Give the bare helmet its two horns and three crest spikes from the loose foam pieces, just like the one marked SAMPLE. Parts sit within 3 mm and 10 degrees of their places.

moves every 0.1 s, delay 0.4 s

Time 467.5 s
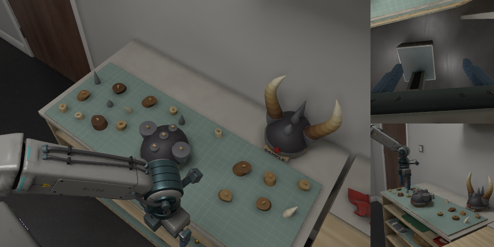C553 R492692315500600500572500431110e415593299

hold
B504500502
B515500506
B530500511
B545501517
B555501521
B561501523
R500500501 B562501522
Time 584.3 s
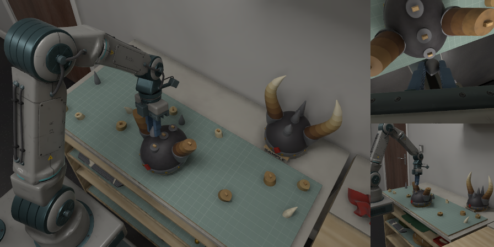C553 R480715398502597475571481432025e438599362

R501507502511489503500
R500506502508492502500
R499503501505495501500
hold
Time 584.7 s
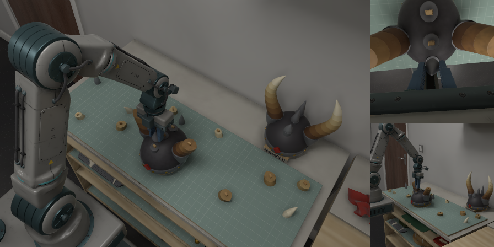C553 R481721398497600496585501447025e442597357

hold
hold
hold
R499501498
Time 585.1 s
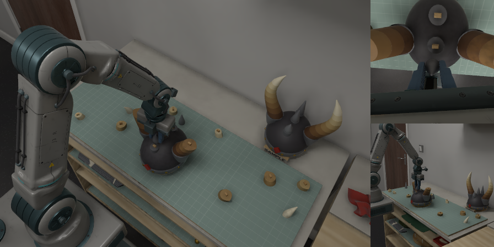C553 R481722399496600502588505453025e443597355

R498501496
R498502495
R498502494
R497502495
R497502496
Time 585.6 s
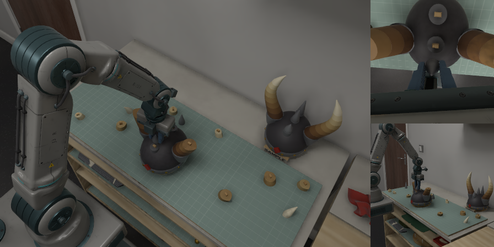C553 R480722398496600502588505453025e443597354

R498503497
R499504498
R500504499
R500504499
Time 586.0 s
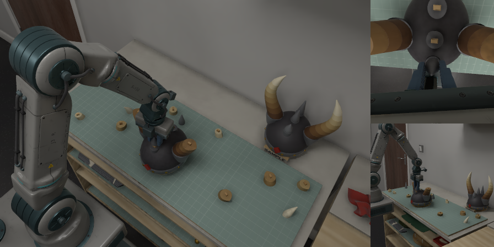C553 R479723396496600502588505453025e443596354

R500505500
R500506500
R500506500
R500506500
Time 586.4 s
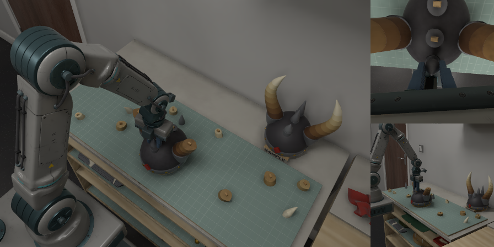C553 R479724396495600502588505453025e444597354

R500506500
R500506500
R500507500
R500500500
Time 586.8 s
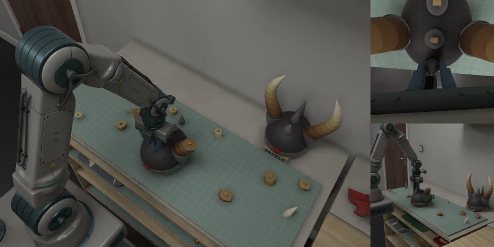C553 R479727395496600502588505453025e445598356

hold
hold
hold
hold
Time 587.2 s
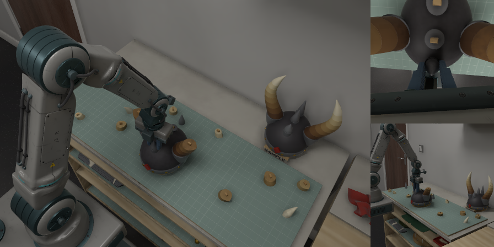C553 R479727395496600502588505453025e445598356

hold
R500500500500500500515
hold
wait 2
R501497501
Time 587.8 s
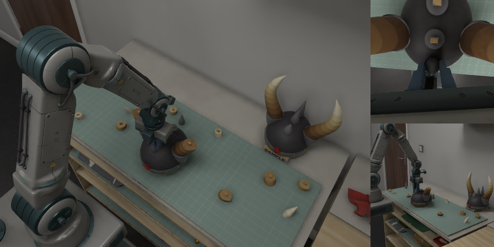C553 R479727395496600502588505453030e445598356

R503487504
R506478512
R512476526
R518481540499499500500
R523493549
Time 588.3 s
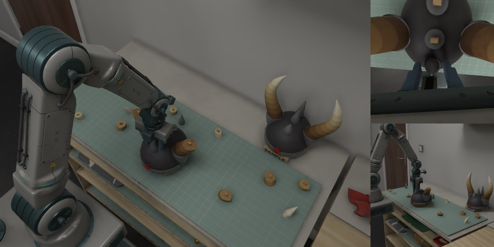C553 R479726396496600502588505453040e444597355

R524505552500498499511
R524516550500498498500
R523525548500498498500
R521533545500498498500
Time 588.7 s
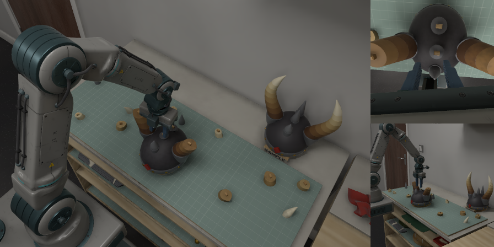C553 R485717408496600501588504454040e446600360

R520537541500497498500
R517537535
R513534527500498499500
R508528517
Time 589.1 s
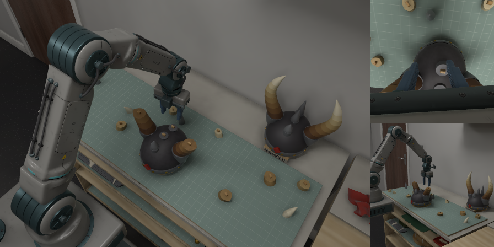C553 R495727431498600500590502456051e455612377

R504520509501499499500
R502510504501499499500
hold
hold
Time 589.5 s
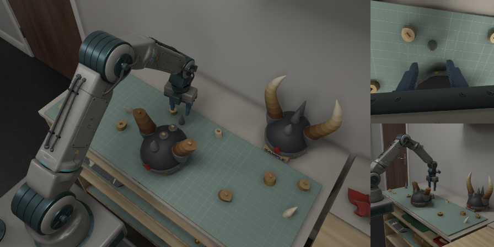C553 R501740442499600499591501459051e461626388

hold
R499512499
R499523499
R499524499
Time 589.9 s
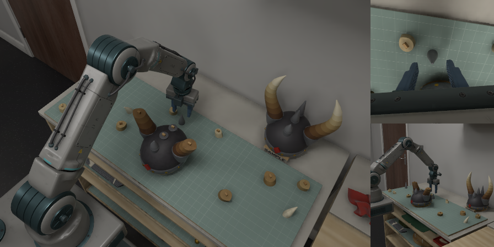C553 R501743444499600500591500460051e462628389

R500517500500500499488
R500516500
R500518500500500500490
R501514500
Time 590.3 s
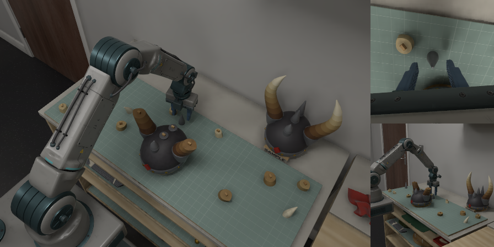C553 R501750443499600500591500459051e463631391

R501507500
hold
hold
R500500500500500500481
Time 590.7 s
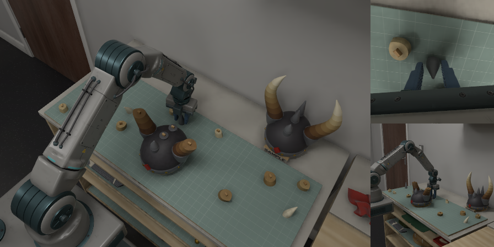C553 R501757443500600500591500459033e465635393

hold
hold
hold
hold
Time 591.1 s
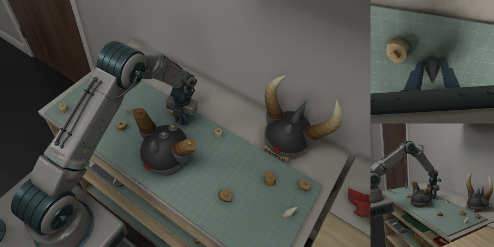C553 R501757443500600500591500459025e465636394

hold
R499492499
R499482497
R498471493497500500500
R497465489493500500500
R495460485488500499500
R494458481483500499500
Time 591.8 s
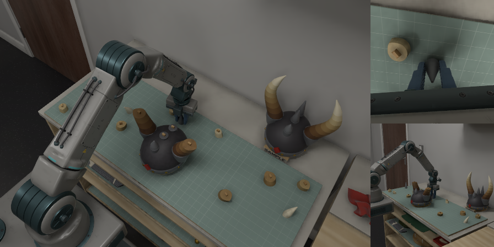C553 R501754443500600500591500459025e464633392

R493456480480500499500
R494456479479500499500
R494456478479500499500
R494455478480500499500
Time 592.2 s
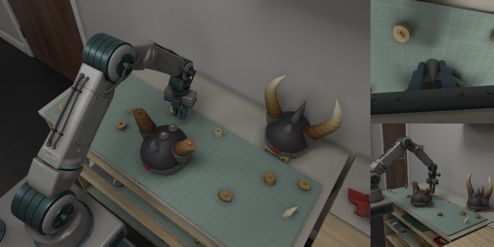C553 R499736436501598481591492460025e457626390

R493455478480500499500
R493455478479500499500
R494455478479500499500
R494455479479500499500
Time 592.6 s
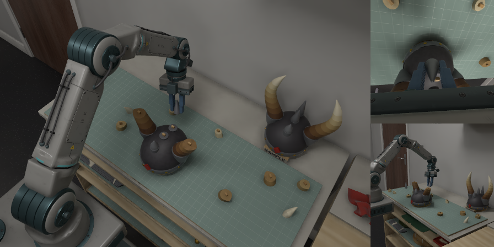C553 R496717427503589455591479465025e451622391

R494455479479501499500
R494456481479500499500
R495461483479500499500
R495466485480500499500
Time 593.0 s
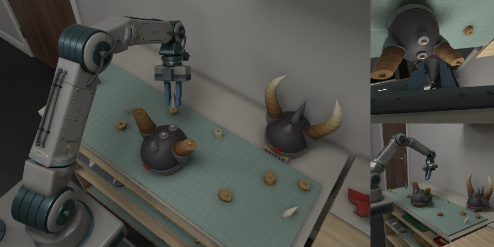C553 R494699418504573431591468472025e446621391

R497475489483500500500
R498482492488500500500e493505507
R499491496493500500500
hold
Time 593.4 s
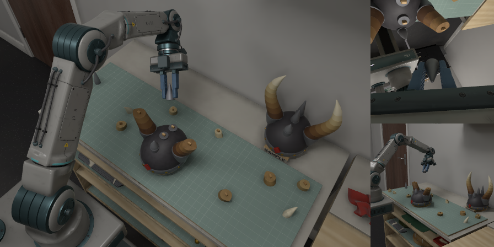C553 R492685412505554416590461481025e444621393

hold
hold
R500503499503502497500
R500507498507503495500
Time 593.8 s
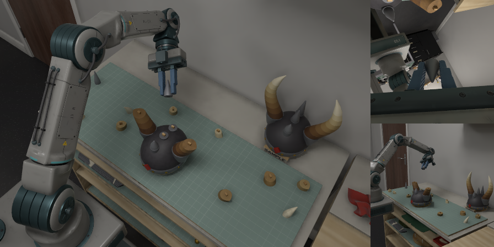C553 R491680410505544410590459485025e442623395

R500510497511504493500
R499513497513506491500
R499515498515507490500
R500517498515508491500
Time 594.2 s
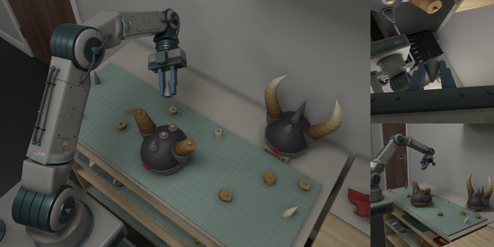C553 R491681410505547412588457482025e442622394

R500519496515508491500
R500520495515509491500
R499521494515509492500
R499521494515509493500
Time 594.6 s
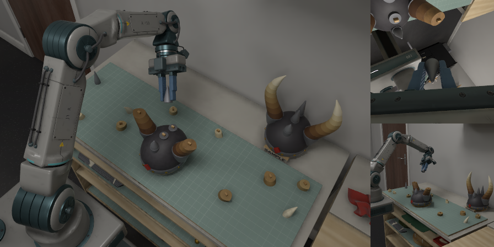C553 R491688409504565424578451462025e440616389

R499522494515510493500
R499522495515511493500
R499522496514511494500
R500521497514511494500
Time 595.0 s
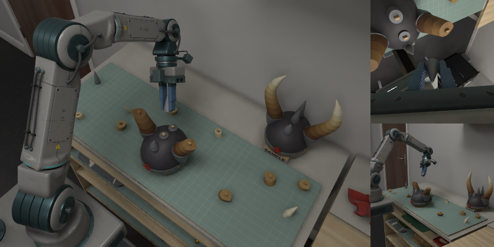C553 R491696407503577437568452445025e438611383

R500521498515511495500
R499519498515511496500
R499517499515512496500
R500515500514512496500
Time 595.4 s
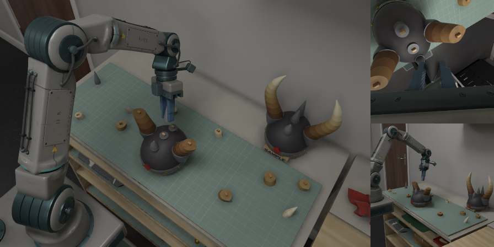C553 R490706405503588453553459426025e438607378

R500514500514512497500
R500512501514512498500
R500510502515513499500
R500508503514512499500
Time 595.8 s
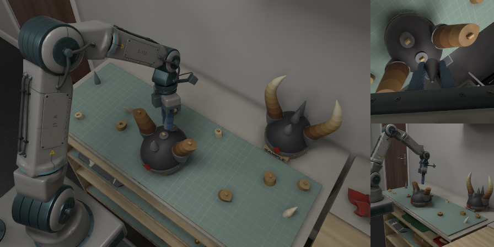C553 R490713404502596472538474411025e438603372

R500507502511510500500
R500506502508507500500
R500503501505504500500
hold
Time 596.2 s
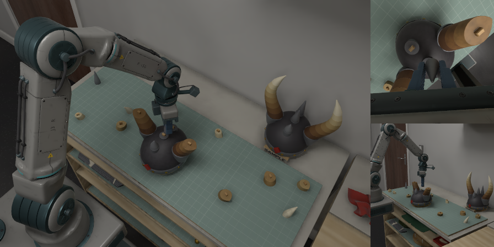C553 R490718405501600494519494402025e439601367

hold
hold
R499500500
R497501499
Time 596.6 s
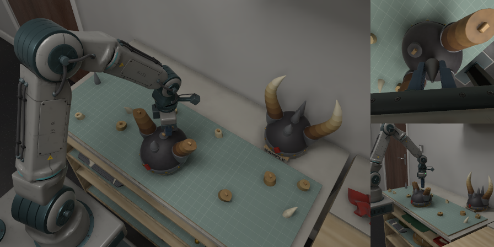C553 R490719406501600500513500401025e440600365

R495501499500499501500
R495502500
R495502500
R494502500
R495502499
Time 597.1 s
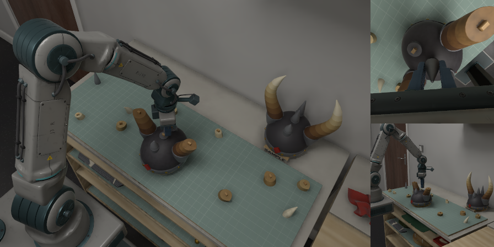C553 R489720405500600500514500401025e439600365

R496503499
R498504500
R499504500
R500504500
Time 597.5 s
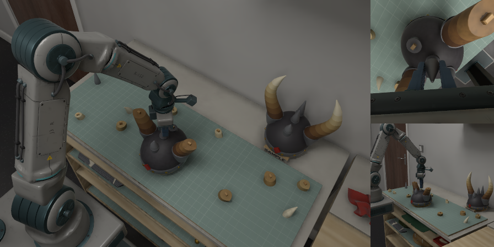C553 R487720405500600500514500401025e439600365

R500505500
R500506500
R500506500
R500507500
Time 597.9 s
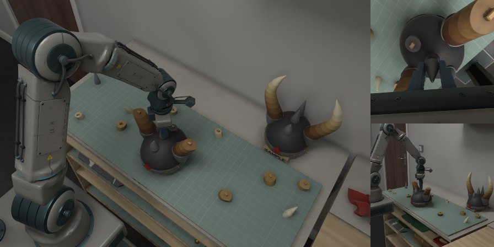C553 R486722405500600500514500401025e439600365

R500506500
R500506500
R500500500
hold
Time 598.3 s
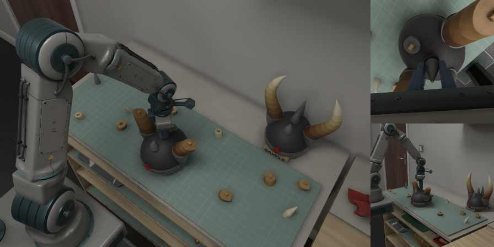C553 R486725405500600500514500401025e440601367

hold
hold
hold
hold
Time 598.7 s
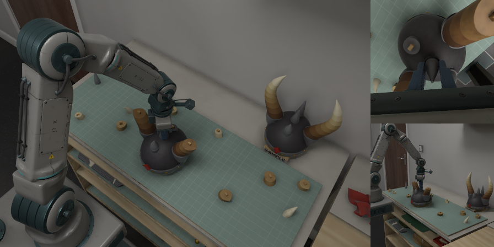C553 R486725405500600500514500401025e440601367

R500501500
R500503500
R500505500
R500507500
R500509500
R500500500
hold
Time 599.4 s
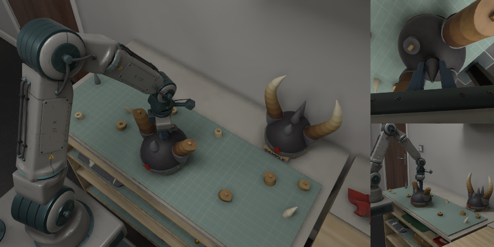C553 R486725405500600500514500401025e440601367

hold
hold
hold
hold
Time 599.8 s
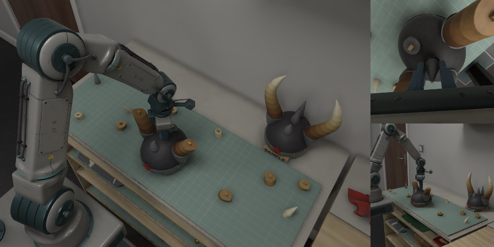C553 R486725405500600500514500401025e440601367

R500495500
R500490500
R500489500
R500493500
R505497500
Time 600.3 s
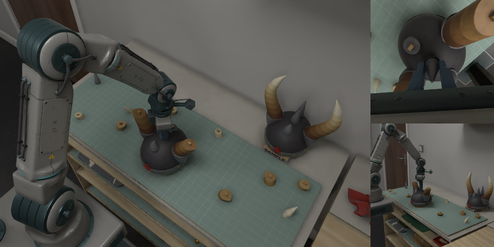C553 R486725405500600500514500401025e440601367

R509499501499500500500
R512500501
R511501501
R507500500
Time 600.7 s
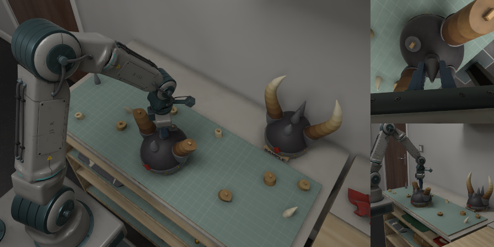C553 R486721405500600500514500401025e439600365

hold
hold
hold
hold
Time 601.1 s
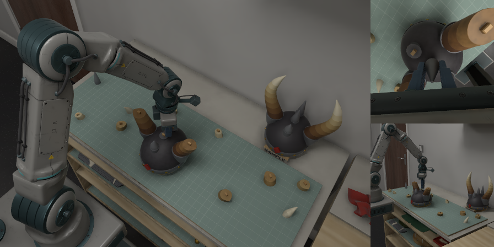C553 R491721406499600499514499401025e441601366

R498500500
R495500500
R494500500
R494500500
R494500500
R494500499501500500500
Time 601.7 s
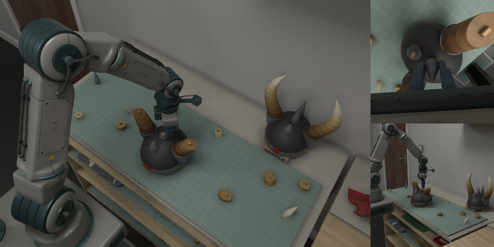C553 R490721406500600499514500401025e441601366

R494500499
R496501499
R497502500
R499503500
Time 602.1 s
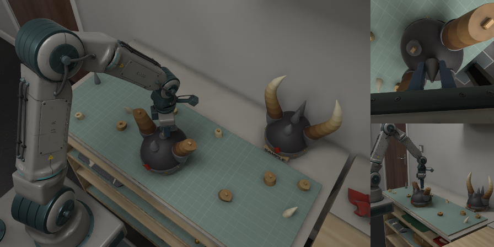C553 R488721406500600500514500401025e439600365

R500504500
R500505500
R500506500
R500506500
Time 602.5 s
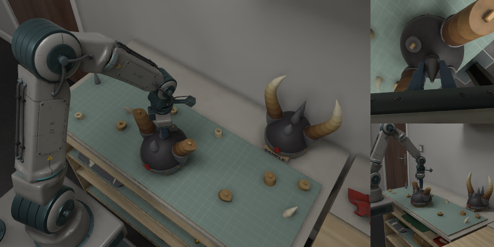C553 R486721405500600500514500401025e439600365

R500508500
R500507500
R500505500
R500500500
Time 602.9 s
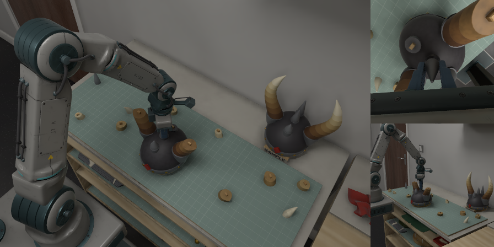C553 R486724405500600500514500401025e440601366

hold
hold
hold
hold
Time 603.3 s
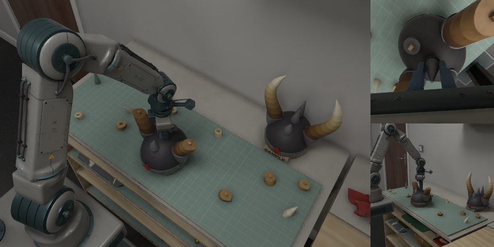C553 R486725405500600500514500401025e440601367

hold
R500501500
R500503500
R500505500
R500507500
R500509500
R500500500
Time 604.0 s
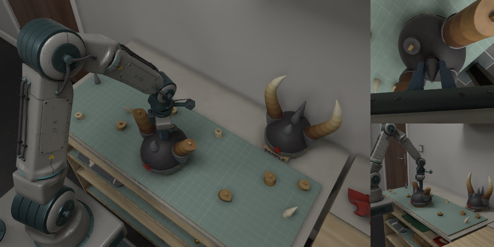C553 R486725405500600500514500401025e440601367

hold
hold
hold
hold
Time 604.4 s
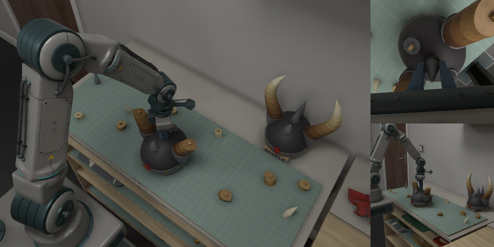C553 R486725405500600500514500401025e440601367

hold
R500495500
R500490500
R500489500
R501493500
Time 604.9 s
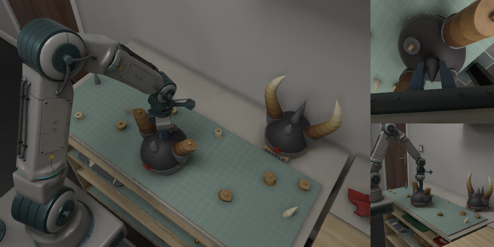C553 R486725405500600500514500401025e440601367

R505497501
R509499501
R511500500
R511500500
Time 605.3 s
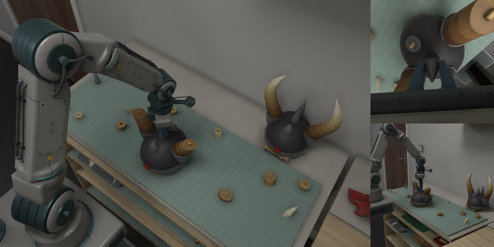C553 R486721405500600500514500401025e439600365

R507500501
hold
hold
hold
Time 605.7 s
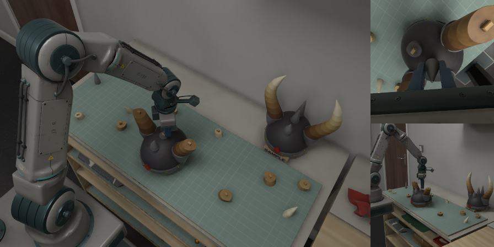C553 R490721406500600500514500401025e441601366

R499500500
R497500499
R495500499
R494500499
R494500499
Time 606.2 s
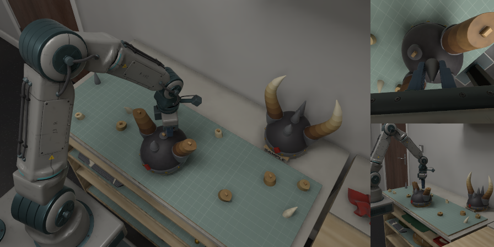C553 R491721406500600500514500401025e441601366

R494500499
R494500499
R495500500
R496501500
